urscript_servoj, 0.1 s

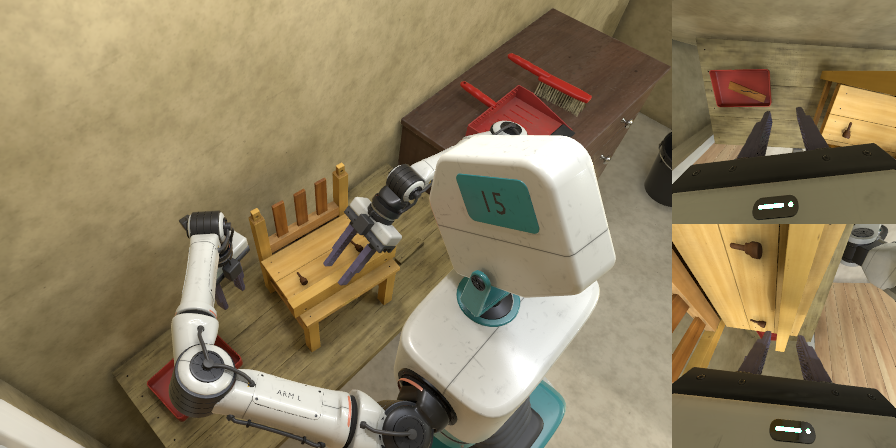R joints 78 41 -74 124 -96 60 3, 392 25 258, 13 65 -75, -98 20 0, 48. L joints 115 36 -117 84 -69 82 -129, 525 227 247, 0 1 -100, 16 -99 -1, 46. Torso joints 317. Base. Camera -40 453 1321, 40 -40 -82, -72 -70 -1
servoj([1.3554, 0.7202, -1.2994, 2.1617, -1.6706, 1.0401, 0.0492]) # right
rq_move(160) # right
servoj([2.0061, 0.6271, -2.0368, 1.4654, -1.2033, 1.4288, -2.2506]) # left
rq_move(164) # left
set_torso([0.317])
set_base([0.000, 0.000, 0.0000])

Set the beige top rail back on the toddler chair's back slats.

servoj([1.3159, 0.6995, -1.3270, 2.1464, -1.7249, 1.0101, 0.0449]) # right
rq_move(136) # right
